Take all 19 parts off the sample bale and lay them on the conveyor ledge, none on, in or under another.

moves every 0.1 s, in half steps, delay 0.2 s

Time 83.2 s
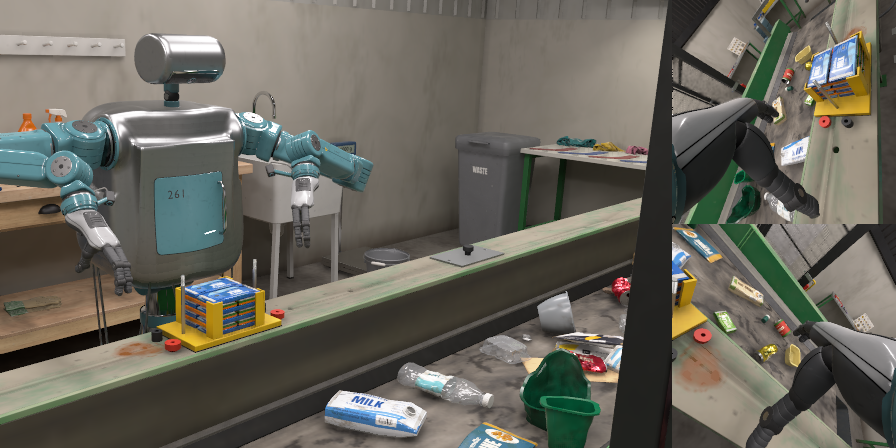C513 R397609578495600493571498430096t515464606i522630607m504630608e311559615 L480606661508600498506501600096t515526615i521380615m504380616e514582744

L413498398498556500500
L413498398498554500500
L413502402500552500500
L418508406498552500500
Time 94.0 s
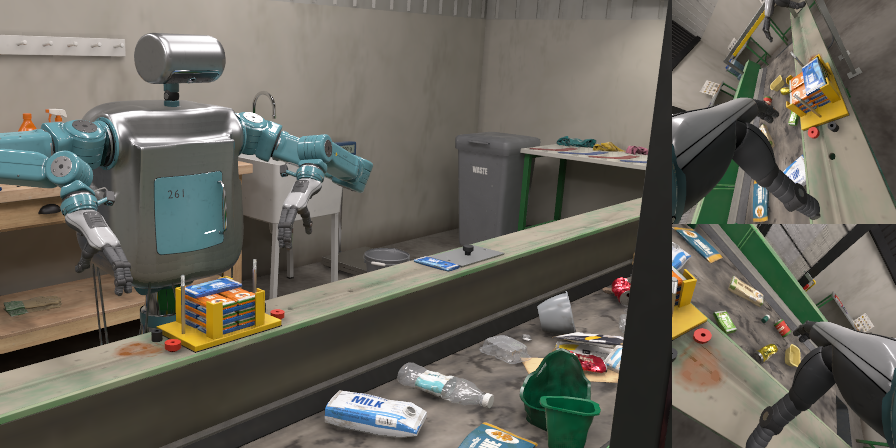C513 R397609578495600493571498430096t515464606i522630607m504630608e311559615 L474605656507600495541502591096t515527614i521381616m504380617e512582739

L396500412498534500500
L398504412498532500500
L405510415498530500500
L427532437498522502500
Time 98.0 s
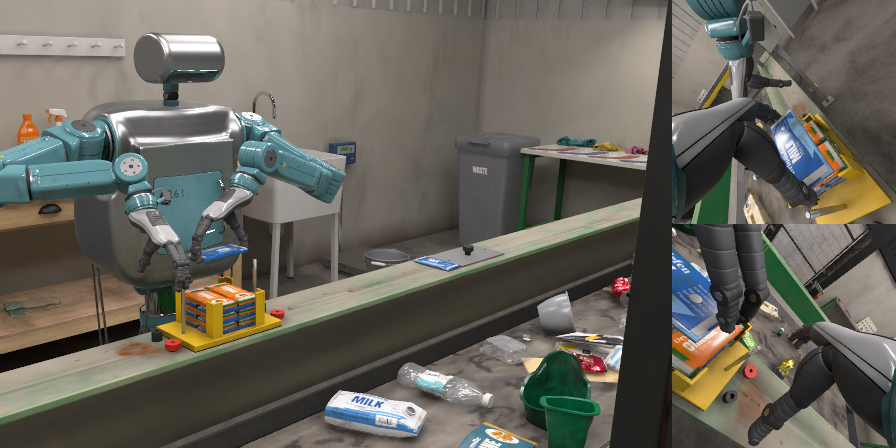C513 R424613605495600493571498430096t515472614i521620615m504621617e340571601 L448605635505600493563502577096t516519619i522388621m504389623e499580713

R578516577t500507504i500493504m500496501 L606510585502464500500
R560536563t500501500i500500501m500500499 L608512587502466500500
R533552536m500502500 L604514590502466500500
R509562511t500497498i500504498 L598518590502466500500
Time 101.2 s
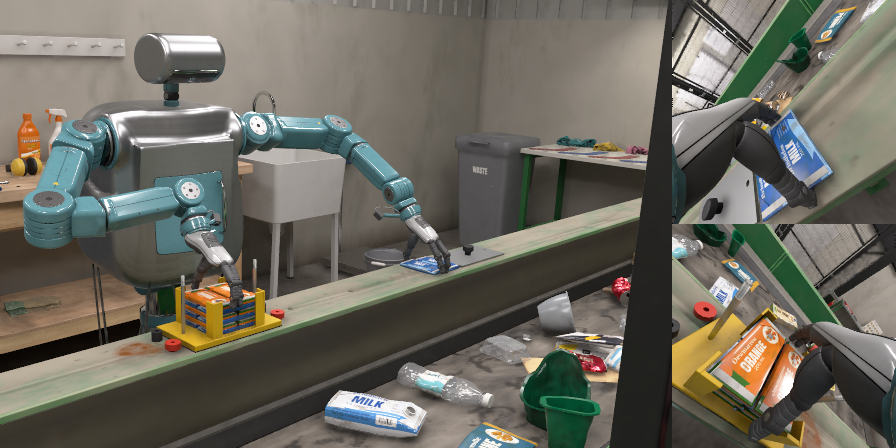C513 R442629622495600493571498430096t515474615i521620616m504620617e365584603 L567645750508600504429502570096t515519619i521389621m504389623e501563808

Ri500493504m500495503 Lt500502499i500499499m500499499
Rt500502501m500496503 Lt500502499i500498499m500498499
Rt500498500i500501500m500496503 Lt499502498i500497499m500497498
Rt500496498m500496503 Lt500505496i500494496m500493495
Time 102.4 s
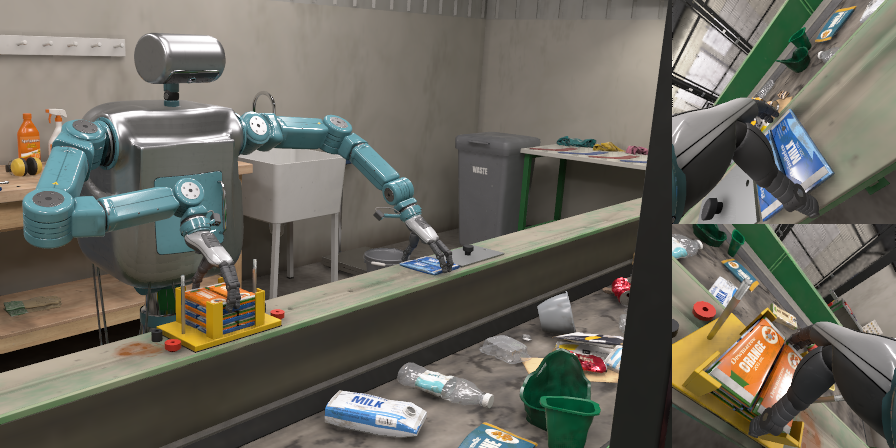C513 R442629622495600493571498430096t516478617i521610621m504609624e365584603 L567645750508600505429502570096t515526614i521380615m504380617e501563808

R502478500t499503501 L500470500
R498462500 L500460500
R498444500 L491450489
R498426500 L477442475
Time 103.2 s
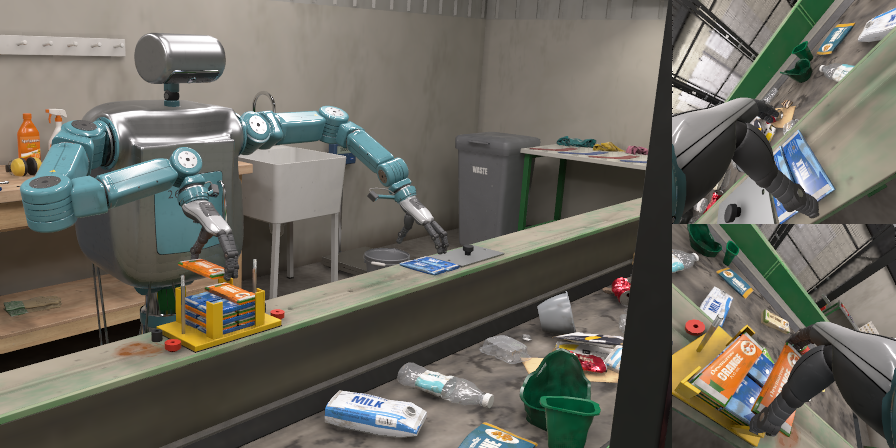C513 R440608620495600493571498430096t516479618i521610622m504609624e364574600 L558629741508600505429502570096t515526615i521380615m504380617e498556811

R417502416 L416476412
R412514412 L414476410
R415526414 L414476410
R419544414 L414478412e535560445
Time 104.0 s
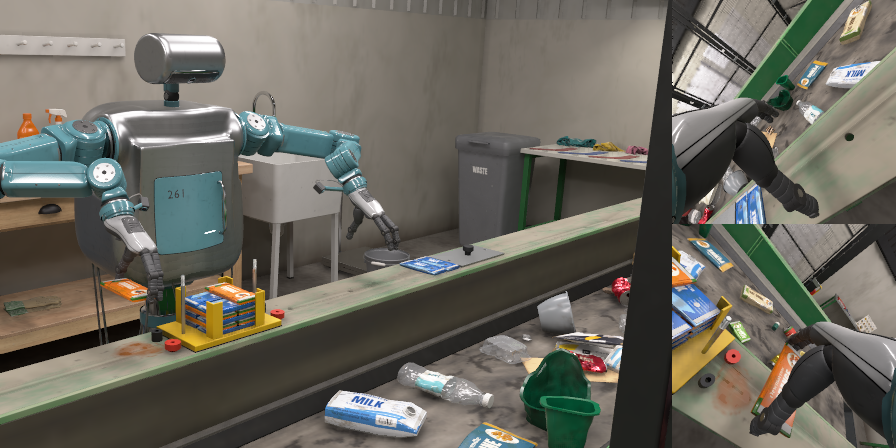C513 R405620584495600493571499430096t515478617i521609622m504608624e319565610 L520618702507600504429502570096t515526615i521380615m504380617e509575792

R428564426 L418476412
R428564428 L417474414
R437562435 L423476421
R451556446 L433480434e496506388
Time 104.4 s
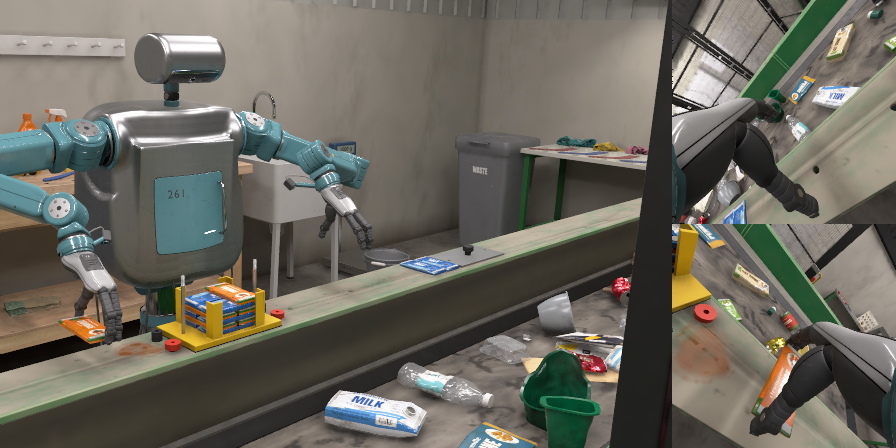C513 R392632571495600493571499430096t515478617i521609622m504608624e311562615 L504613686507600504429502571096t515526615i521380615m504380617e514586765

R465546460t500503501 L447484450e500486417
R476536473 L465488466e503472447
R486526484 L481494480e502476469
R491518493 L491498491
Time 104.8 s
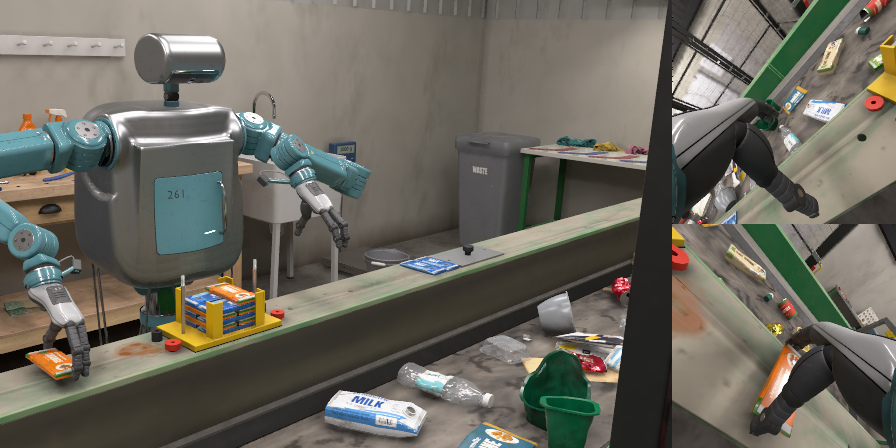C513 R383642562495600493571498430096t515478617i521609622m504608624e311563615 L493610674507600505429502570096t515526615i521380615m504380617e513584746

R496510499
R500504500
hold
hold
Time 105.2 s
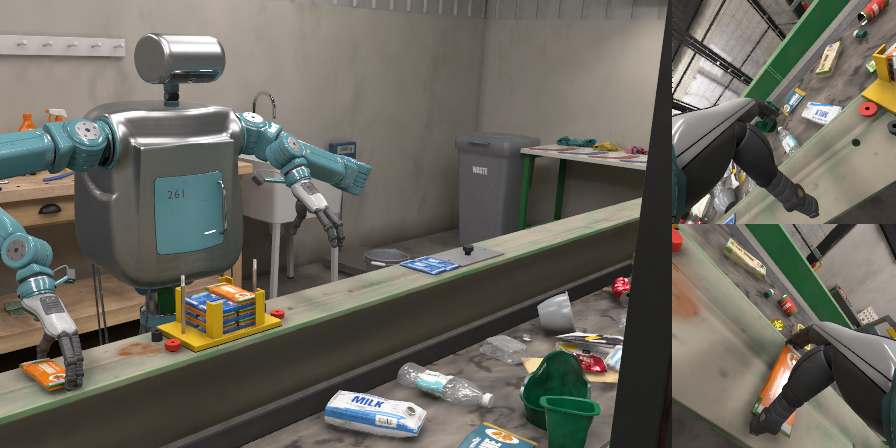C513 R382644561495600493571498430096t515478618i521609622m504608624e311564614 L491609673507600504429502571096t515526615i521380615m504380617e513583744

R498500500t500502501i499497501m500496501
Rt500501500i500499500m500499500
R498498500t500499500i500501500m500501500
Rt499499499i500501499m500501499
R500496500t500498499i500502499m500502499
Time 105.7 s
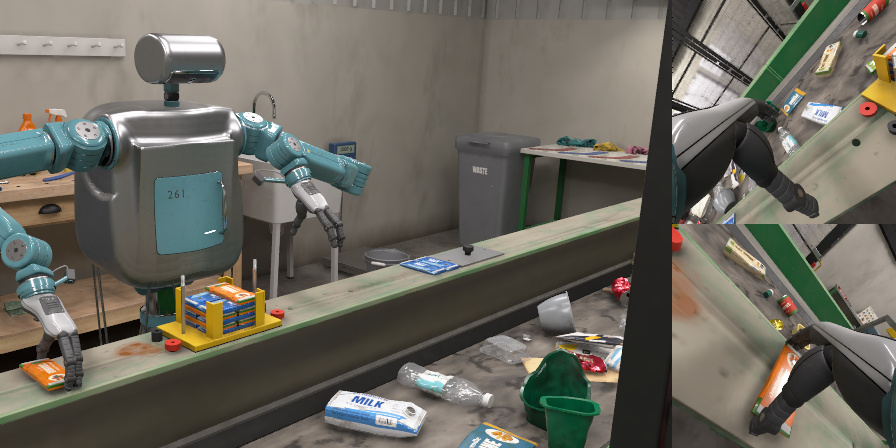C513 R382644561495600493571498430096t516478617i521610621m504609624e311564615 L491609673507600504429502571096t515526615i521380615m504380617e513583744

R500494500t499497498i500502498m500502498
R500488500t501494496i500508495m500508495
R502482502t498495496m500510493
R505472507t500499498i500506496m500508495
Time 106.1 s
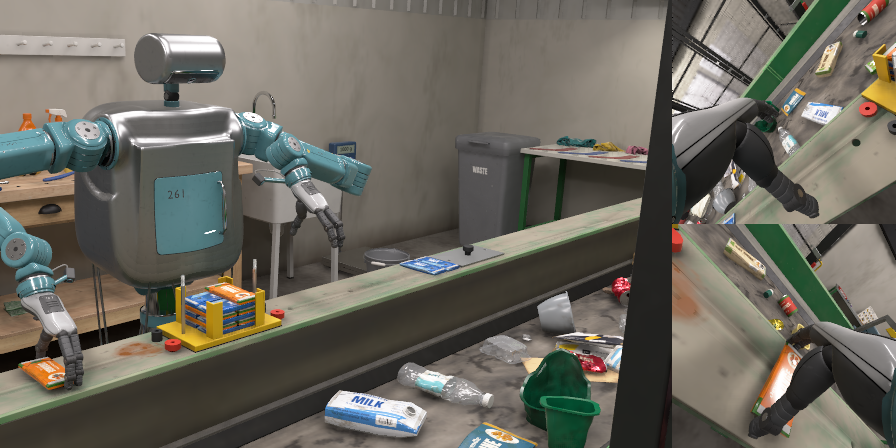C513 R382643561495600493571498430096t515474615i521614619m504612622e311563615 L491609673507600504429502571096t515526615i521380615m504380617e513583744

R512462517t500502501
R528452533
R544448547
R562446563
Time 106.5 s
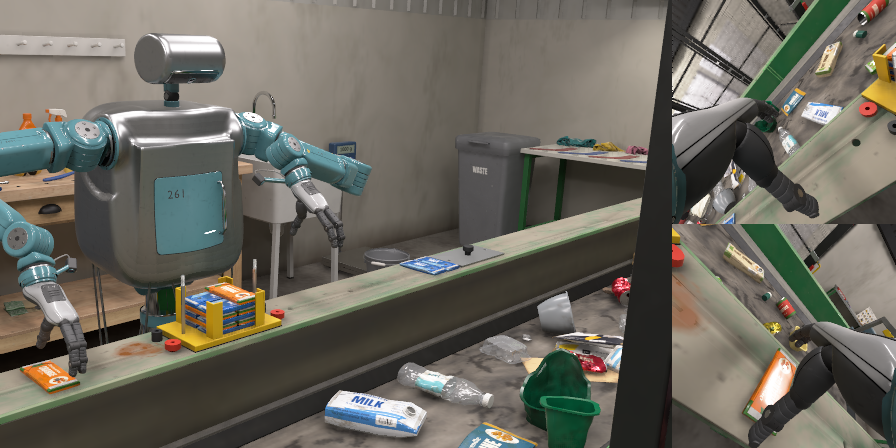C513 R384637563495600493571498430096t515473614i521619616m504620617e309561616 L491609673507600504429502571096t515526615i521380615m504380617e513583744

R576450577
R581452582
R581454582
R581454581e560522462
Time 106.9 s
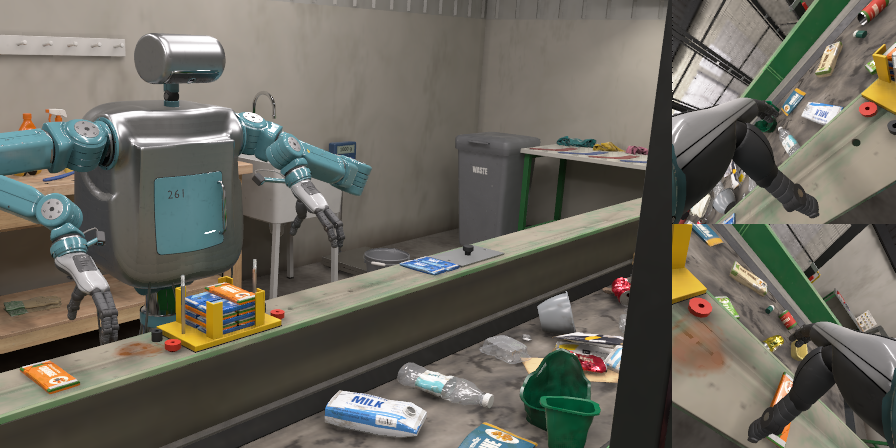C513 R397626577495600492571498429096t515473615i521619615m504620617e313563613 L491609673507600504429502571096t515526615i521380615m504380617e513583744

R581454581e578526460
R583458582e596532460
R583468586e610532462
R585480586
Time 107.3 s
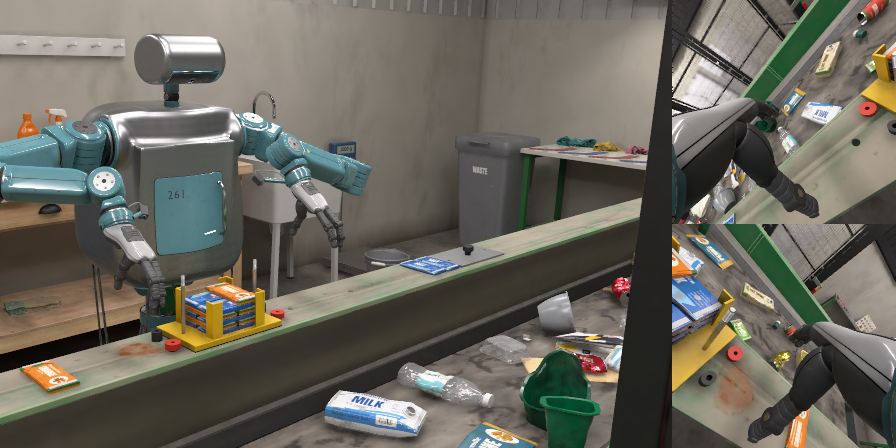C513 R415616594495600492571498429096t515473615i521619615m504620617e329569605 L491609673507600504429502571096t515526615i521380615m504380617e513583744

R585492586
R586498588
R585502586
R576516575e617514513
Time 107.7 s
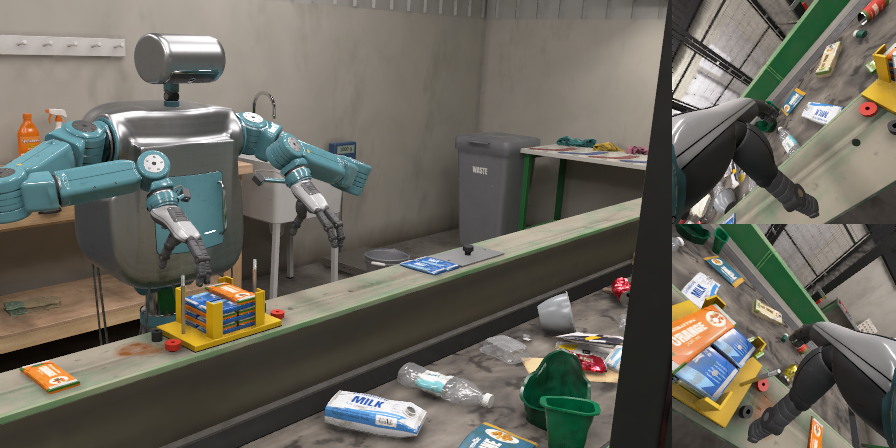C513 R433612612495600493571498429096t515473615i521619615m504620617e356576600 L492609673507600505429502571096t515526615i521380615m504380617e513583744

R560534559e587506515
R535552536e546514512
R516562518 L500500500
R505556507
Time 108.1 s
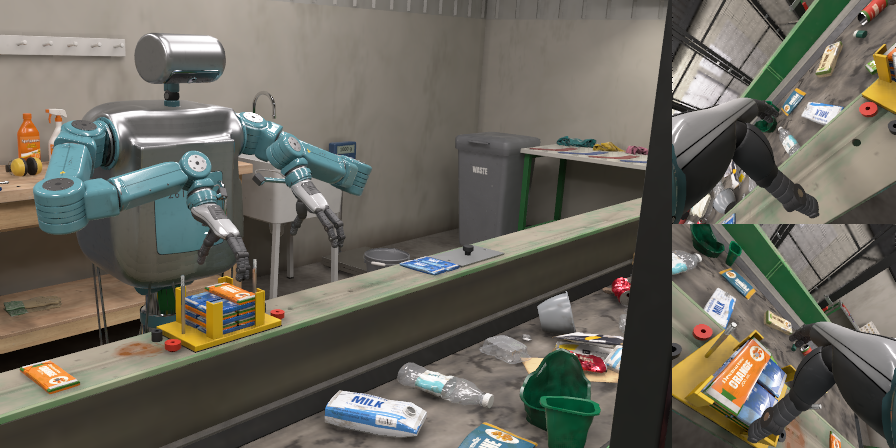C513 R447617627495600492571498429096t515473615i521619615m504620617e376579603 L492610673507600505429502571096t515526615i521380615m504380617e513583744

R502542504
R502524500
hold
R500500500
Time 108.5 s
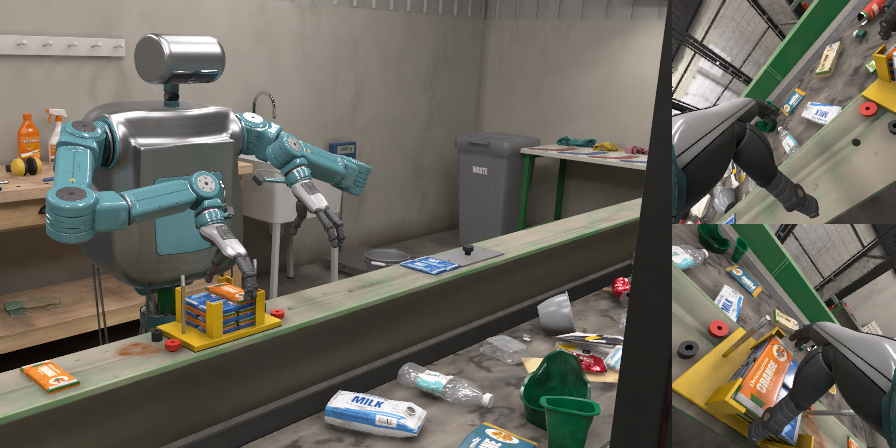C513 R449628628495600493571498429096t515473615i521619615m504620617e376583604 L492609673507600504429502571096t515526615i521380615m504380617e513583744

hold
hold
R498502500t500504503i500496503m500495504
R496504502t500505503
Ri500496503m500495503
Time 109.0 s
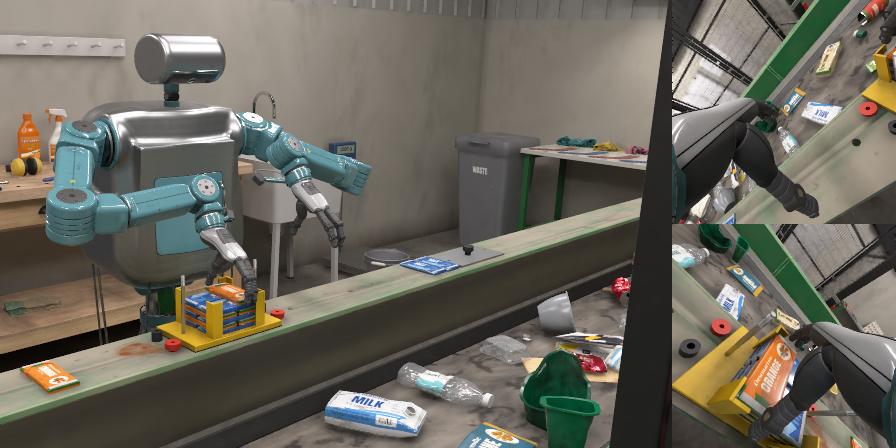C513 R449628628495600493571498430096t515474615i521619616m504620617e376583604 L492609673507600504429502571096t515526615i521380615m504380617e513583744

Rt500503501i500495503m500494503
Rt500502501i500495503m500494503
Rt500502501i500495503
Rt499500500i501500500m501500500
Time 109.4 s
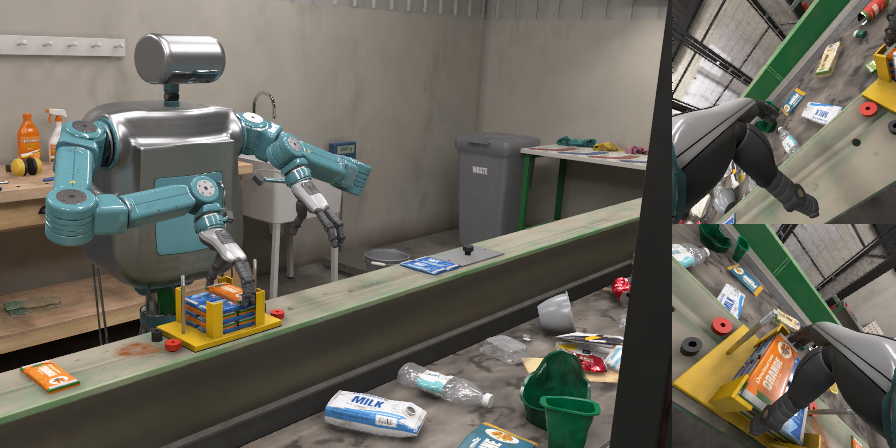C513 R448629629495600493571498430096t515478618i521613620m504613622e375583604 L492609673507600504429502571096t515526615i521380615m504380617e513583744

Rt500504501i500499500
Rt500506502i500497500m500500499
Rm500498500
Rt500505502i500495502m499496501
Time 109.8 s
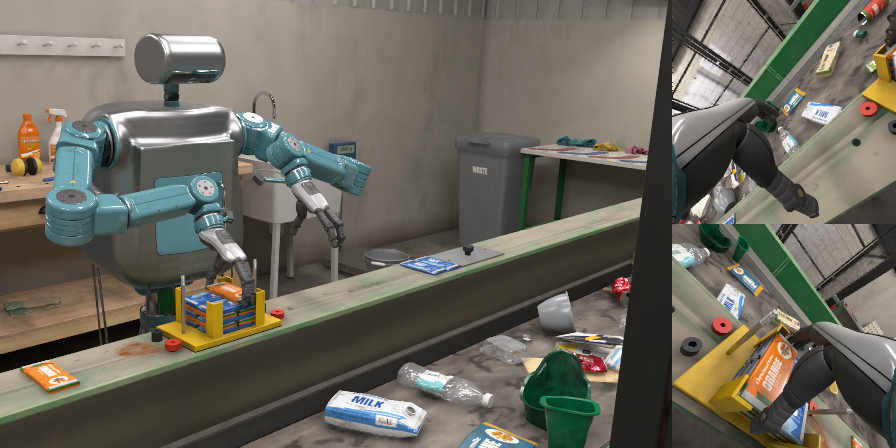C513 R448629629495600493571498430096t515480618i521613620m504613622e375583604 L492609673507600504429502571096t515526615i521380615m504380617e513583744

Ri500494503m500495502
hold
R500496500m500496501
R502490500
R504478499
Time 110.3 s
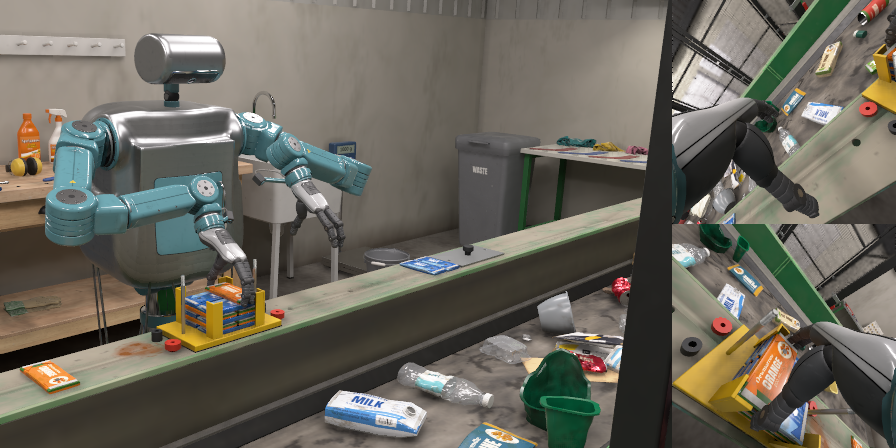C513 R448628629495600493571498430096t516482619i521612620m504612623e375583604 L492609673507600504429502571096t515526615i521380615m504380617e513583744

R504464499
R502446502e509466493 L493498495500506500500e502492498
R500428500e511444489 L484496482500516500500e505478491
R489420489e496440484 L470492468500528500500e504474483
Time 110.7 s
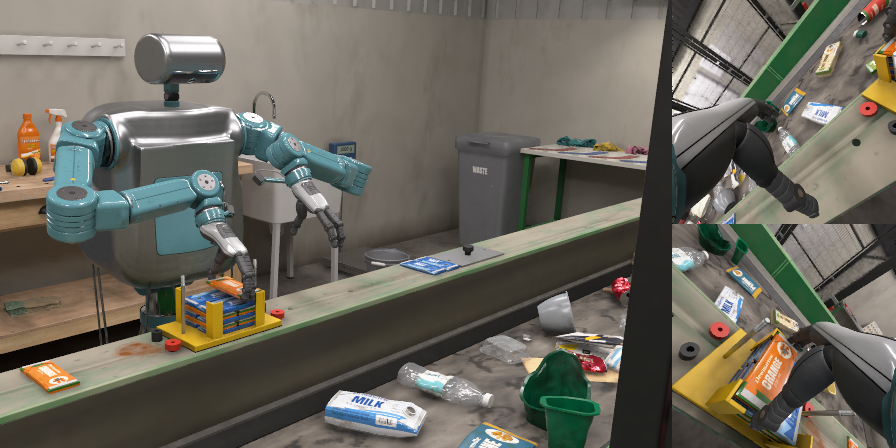C513 R449623629495600493571498430096t516482619i521612620m504612622e377579603 L491609673507600504429502571096t515526615i521380615m504380617e513582744

R468424470 L458490457500540500500e499482474
R445444448 L449488446500550500500e494490469
R426474429 L444486439500556500500e491492463
R415498416 L441488433498558500500e489492459
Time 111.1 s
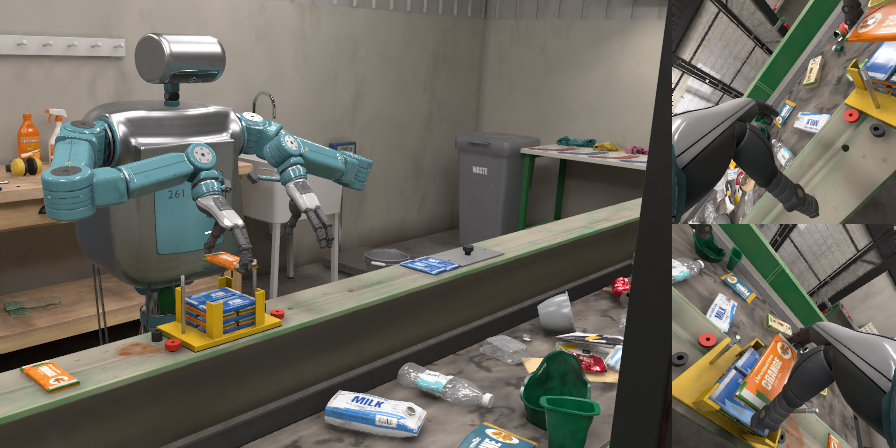C513 R443606623495600493571498430096t516482619i521612620m504612622e370568599 L483607664508600503452502588096t515526615i521380615m504380617e513578739

R410508411 L439490431498560500500
R410514411 L437494429500564502500
R415524414 L437498429500566502500
R421540417 L436500427498564500500
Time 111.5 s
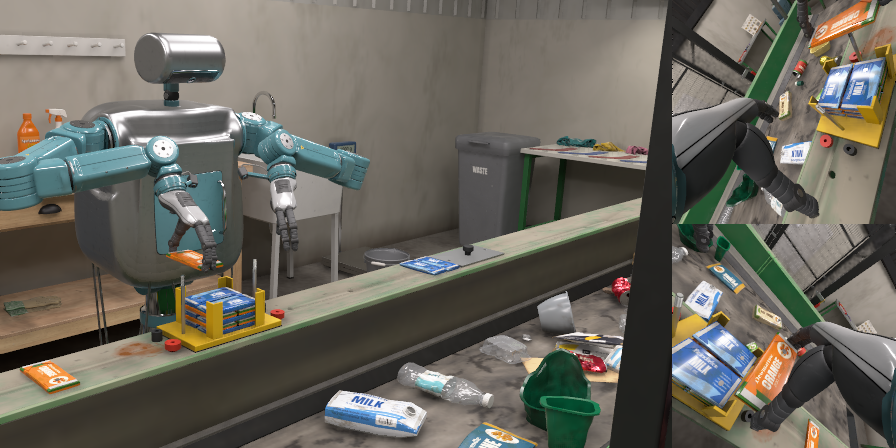C513 R427606607495600493571498430096t516482619i521612620m504612622e340566601 L472605652509600499488502599096t515526615i521380615m504380617e510577729

R426560425 L437500429498564500500
R428572428 L437502429498564502500
R431578430 L439502429498564502500
R433578432 L445514434498558500500
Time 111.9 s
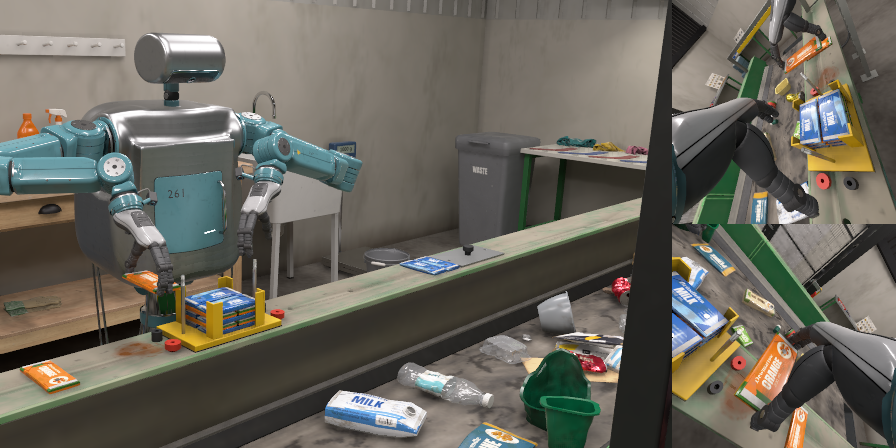C513 R410616591495600493571498430096t516482619i521612620m504612622e320564609 L458605637508600496535501594096t515526615i521380615m504380617e503576716

R435576434 L455534445498548500500
R442570441 L469554464498532500500
R451562450 L490566483
R463550462 L501574496500504500500
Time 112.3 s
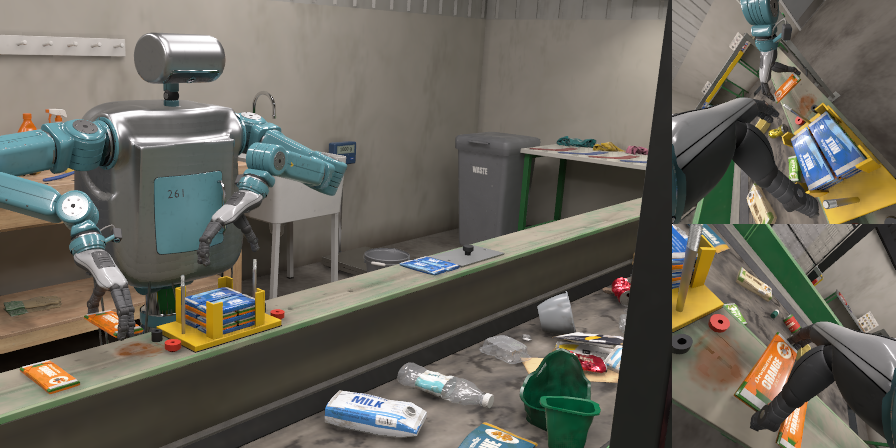C513 R396632577495600493571499430096t516482619i521612620m504612622e312563614 L447610624504600493568502573096t515526615i521380615m504380617e493578706

R474538473 L504576499
R484528482 L502568500
R493520489 L502552500
R498512496 L502532498
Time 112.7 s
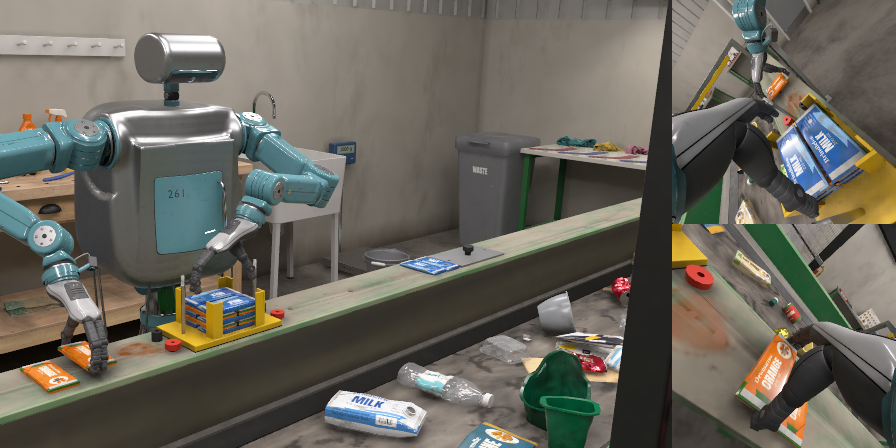C513 R389642569495600493571498430096t516482619i521612620m504612622e312564614 L447625623504600493571502571096t515526615i521380615m504380617e490586707

R500504498 L502514500
hold
L500500500
hold
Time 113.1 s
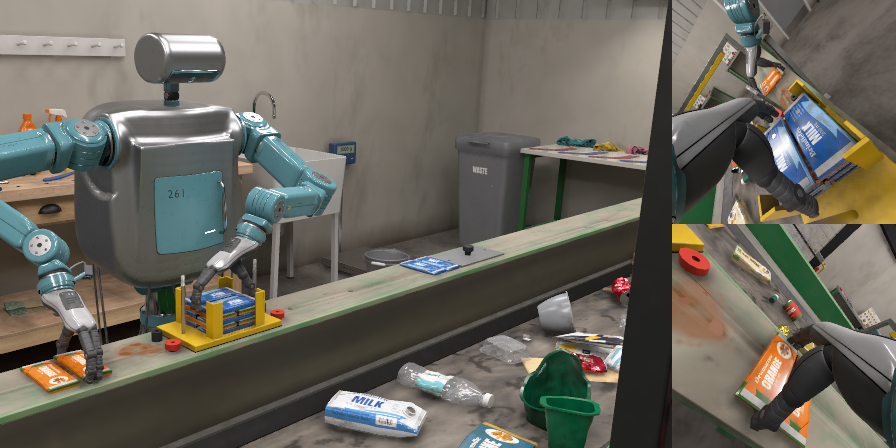C513 R388645568495600493571498430096t516482619i521612620m504612622e313564614 L447631623504600493571502571096t515526615i521380615m504380617e490588707

Rt499502501i499496502m500497501 Lt501498502i500502502m500503502
Rt500501500i500499500m500499500 L500500498t501496503i500504503m500505503
Rt500499500i500501500m500501500 Li500505503m500505503
Rt500499499i500501499m500501499 L498500498t500496502i500506504m500505503
Rt499498499i500502499m500502499 Li500505503m500504503
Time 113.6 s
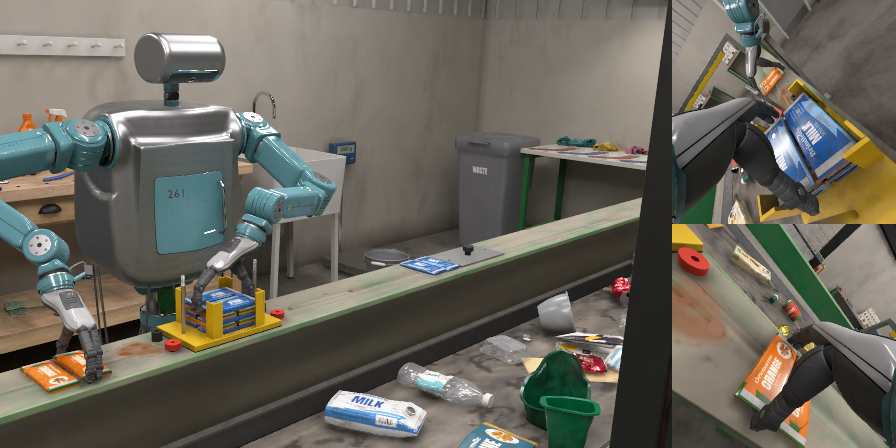C513 R388644568495600493571498430096t516481619i521613620m504612622e313564614 L447631622504600493571502571096t515523617i521383618m504384619e490588707

Rt500498498i500502498m500502498 Li500504503m500504503
Rt500495497i500506496m500507495 Lt500501500i500501500m500504503
Rt499494496i500505496 Lt500503498m500505503
Rt499496498 Lt500499501i500503502m500501500
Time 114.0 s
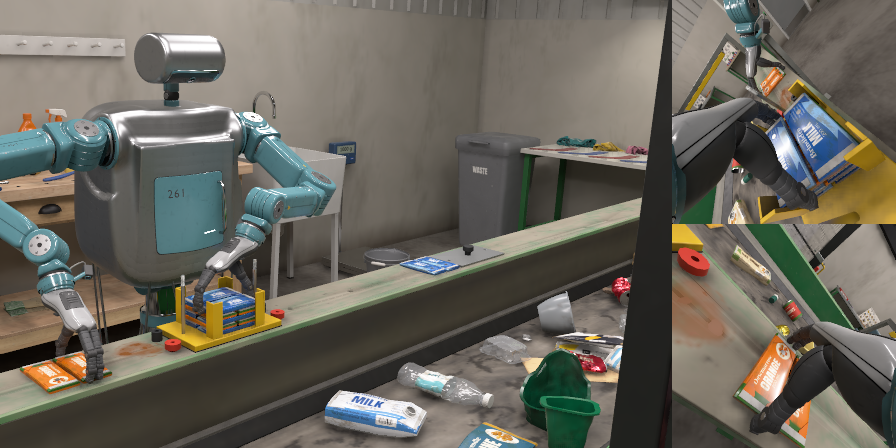C513 R388644568495600493571498430096t516478617i521616618m504615620e313564614 L447631622504600493571502571096t515522618i521387620m504388623e489588707

Rt500498499i500501499 Lt500493503i500506503
Lt500490504i500507503
Lt500492503m500502500
Lt500493502m500503501
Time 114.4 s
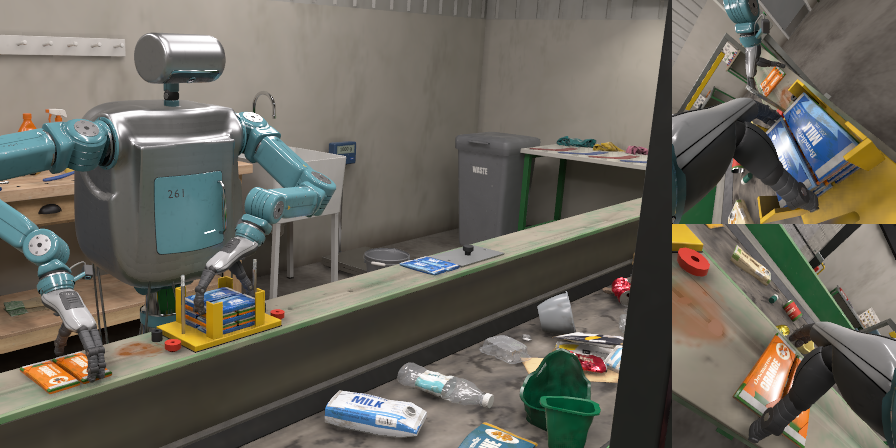C513 R388644568495600493571498430096t515474615i521620615m504620617e313564614 L447631622504600493571502571096t515521618i521388621m504388623e489588707

hold
R500494500 L502496500i500507503
R500486500 L502490500e508488499
R500474500 L502476500
R498466500 L500460500
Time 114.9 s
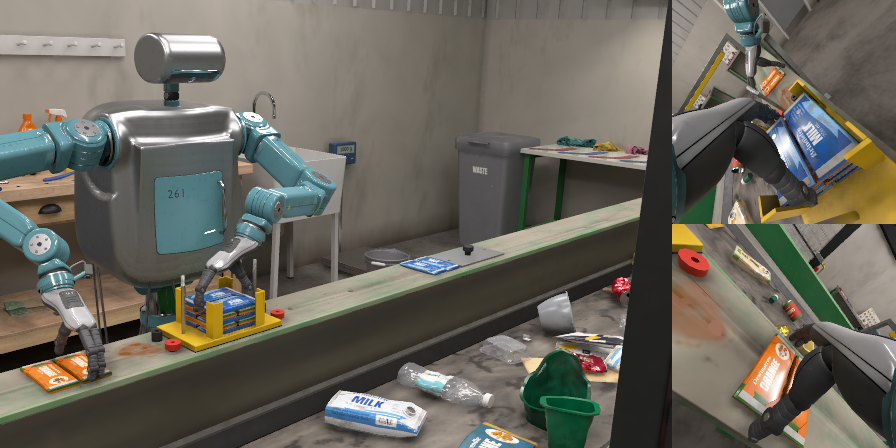C513 R388643568495600493571498430096t515474615i521620615m504620617e312564614 L447630622504600493571502571096t516518619i522388621m504388623e490587707

R503452506 L500440500
R507436511 L498422500
R516420518 L507412509500496500500
R526412527 L518412528500490500500
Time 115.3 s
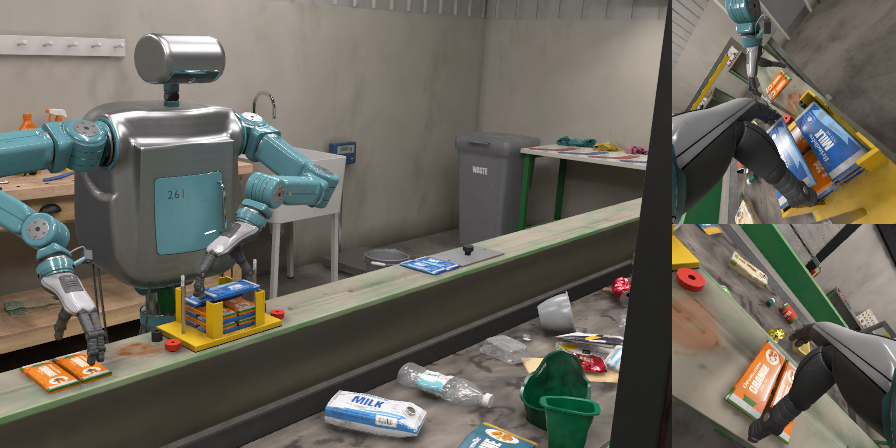C513 R389633569495600492571498430096t515474615i521620615m504620617e310561616 L447619622504600493571502571096t516518619i522388621m504388623e492581706

R530414532 L541434555500480500500
R530424530 L565472583500470500500
R525442525 L581498599500464500500t499497501i499508503
R518458518 L586510604502462500500e565506617
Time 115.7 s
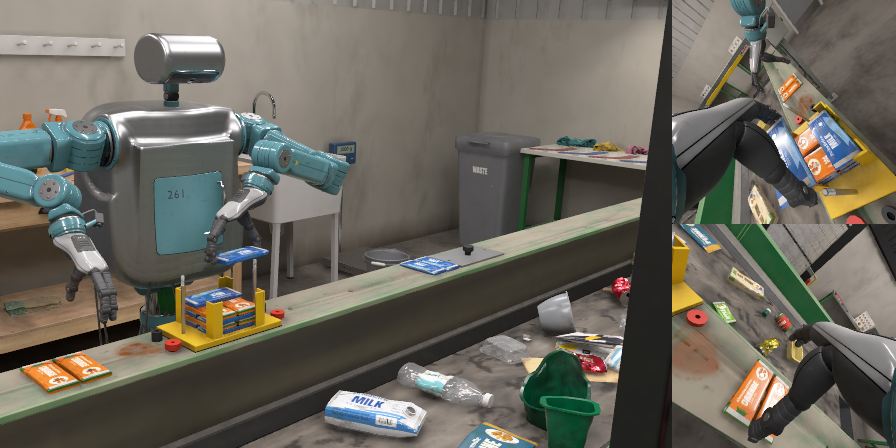C513 R394615575495600492571498430096t515474615i521620615m504620617e309559616 L455605633506600493560502580096t516518619i522388621m504388623e502576715

R511476509 L587510602502460502500
R504490501 L587510600502460502500
L587516598502460500500
R500500500 L589526596502460500500
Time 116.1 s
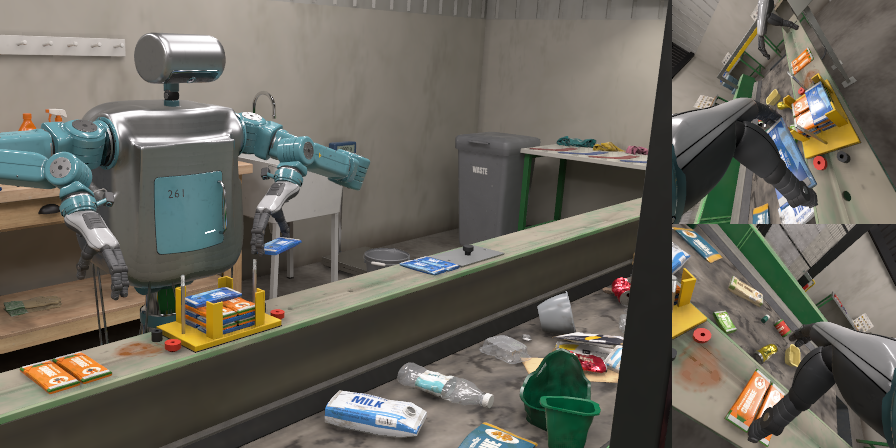C513 R397609577495600493571498430096t515474615i521620615m504620617e310559615 L474607654507600495535503594096t515519619i521388621m504389623e514578740

L588532592502460500500
L588536590502460500500
L590536589500460500500
L592538589500460500500
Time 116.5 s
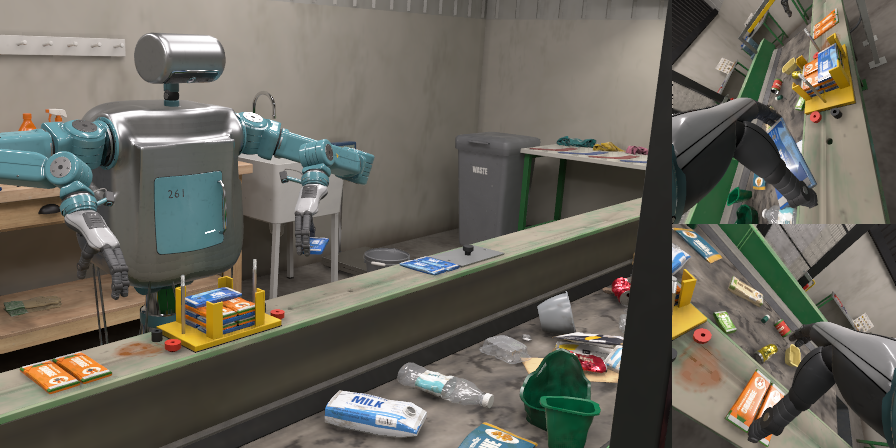C513 R397609577495600493571498430096t515474615i521620615m504620617e310559615 L493613674508600497506502600096t515519619i521388621m504389623e516578766

L592538591502460500500
L590542591502462500500
L590540591500462500500
L588538592500460498500
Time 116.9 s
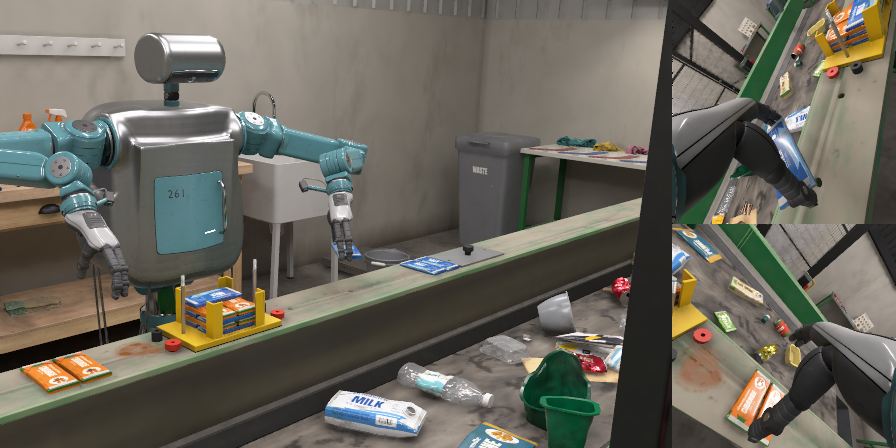C513 R397609577495600493571498430096t515474615i521620615m504620617e310559615 L512621693508600500478502597096t515519619i521388621m504389623e511574789

L584538590502460498500
L584542590502460500500
L586542590500460500500
L588538590500462500500
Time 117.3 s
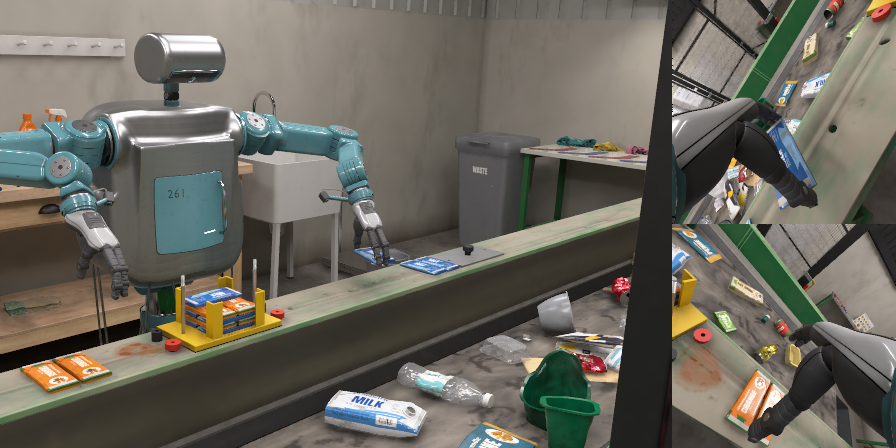C513 R397609577495600493571498430096t515474615i521620615m504620617e310559615 L530630712508600502451502587096t515519619i521388621m504389623e505567802

L581538581500466500500
L567542566502474500500
L548542548502484498500
L534536532
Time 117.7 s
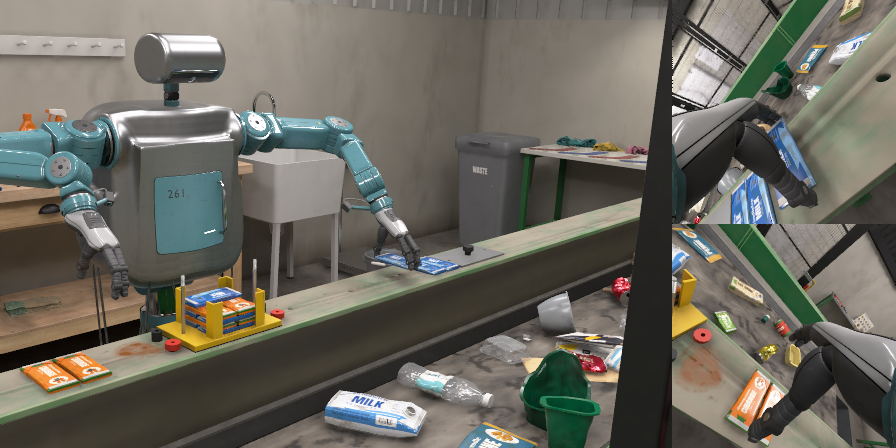C513 R397609577495600493571498430096t515474615i521620615m504620617e310559615 L547638729507600504431502572096t515519619i521388621m504389623e502564807

L521528520
L509520511500500500500
L505512505
hold
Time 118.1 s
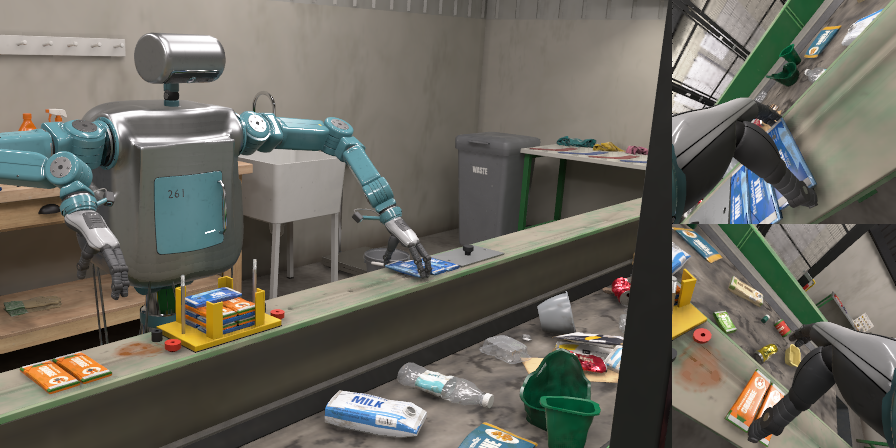C513 R397609577495600493571498430096t515474615i521620615m504620617e310559615 L552644734507600505429502570096t515519619i521388621m504389623e502565807

L500500500
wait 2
L500498500t499497501i500506502
Lt500499500i500502501m500501500
L500496502t500501500i500499500m500499500
Lt500501499i500499499m500498499
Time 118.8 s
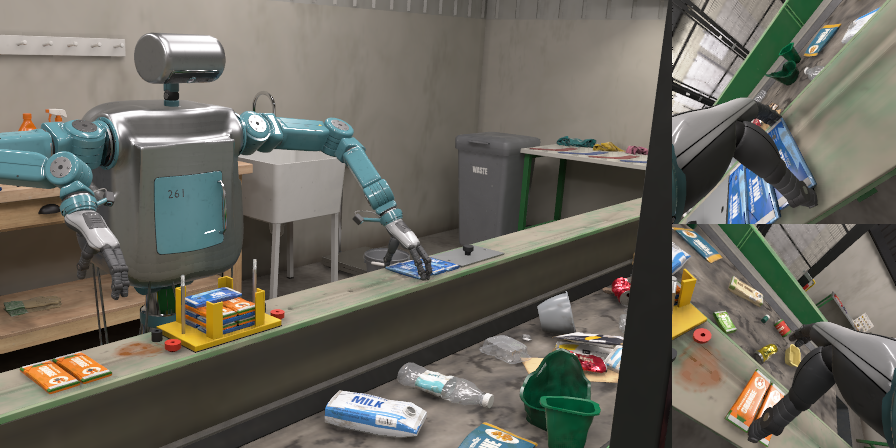C513 R397609577495600493571498430096t515474615i521620615m504620617e311559615 L552645734507600505429502570096t515519619i521388621m504389623e502565807

L500496500t500502499i500499499m500498499
L498494500t498502498i500499498m500497498
L498490500t501506496i500490493m500494495
L498484498t502508495i500484489m500493495
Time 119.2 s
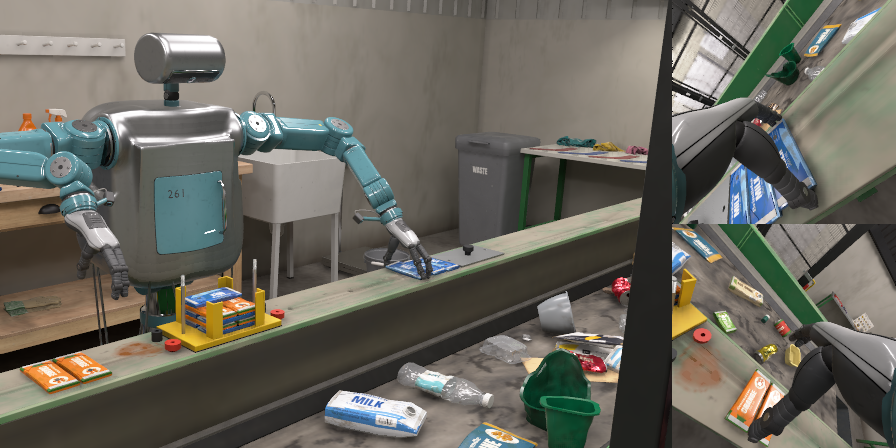C513 R397609577495600493571498430096t515474615i521620615m504620617e311559615 L552644734508600504429502570096t515521618i521388622m504387622e502564807

L493470493t498505497i500488491
L482458484500502500500t499500500i500494495
L463452464500510500500t499498501i500501499
L445452445500518500500i500503501
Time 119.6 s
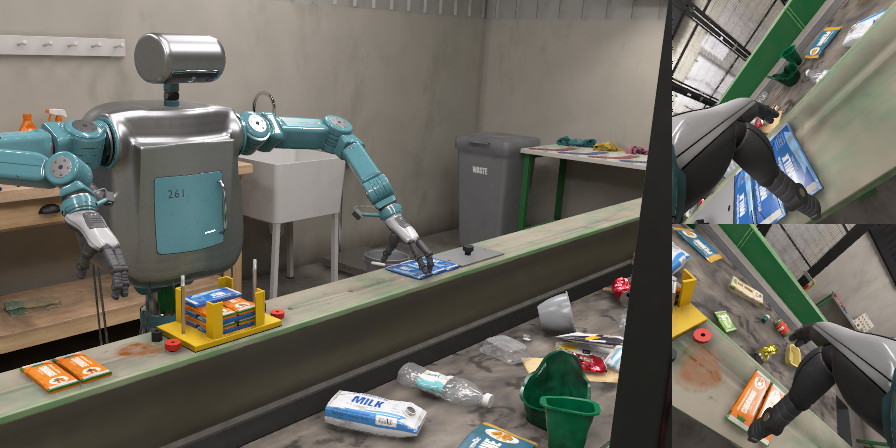C513 R397609577495600493571498430096t515474615i521620615m504620617e311559615 L551639733508600505429502571096t515528614i521376615m504380617e501562808

L430458426500528502500i500503501
L421464415500536502500
L414466410500538500500
L410466409500538500500e529528456
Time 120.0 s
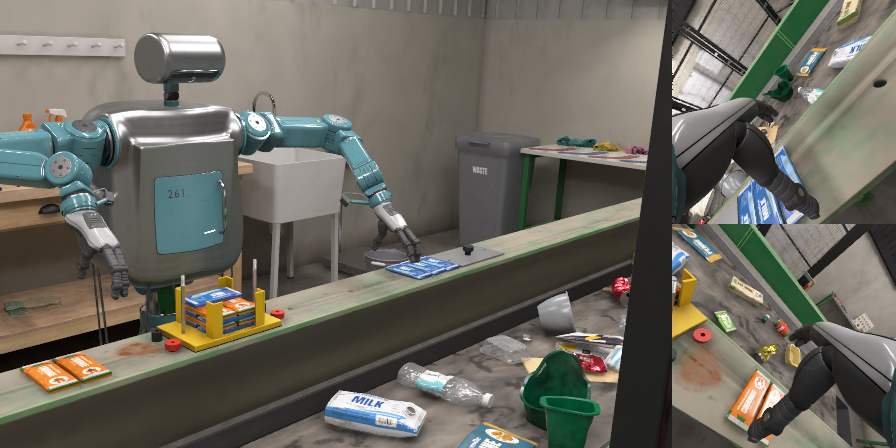C513 R397609577495600493571498430096t515474615i521620615m504620617e311559615 L539630721508600503441502581096t515527615i521380615m504379617e503564806

L410464409500540500500
L410464411500540500500
L410466409500538502500
L411466404498538502500
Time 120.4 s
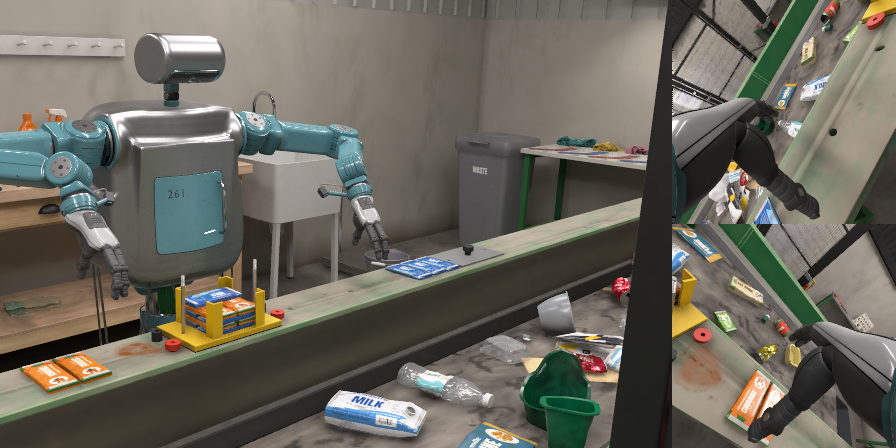C513 R397609577495600493571498430096t515474615i521620615m504620617e311559615 L520622702509600501466502594096t515527615i521380615m504379617e509571795

L413466404498540500500
L414468406500540500500e526520388
L412468410500538502500e520508387
L410466413500538500500e510506384
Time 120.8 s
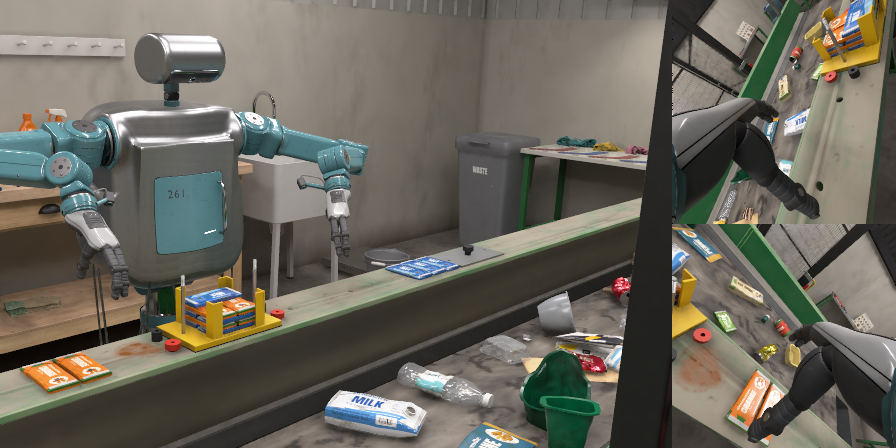C513 R397609577495600493571498430096t515474615i521620615m504620617e311559615 L501615682509600498494502600096t515527615i521380615m504379617e515577773

L408468413500538500500e501504383
L406472413500540500500
L406480413498540500500
L405488415498538500500
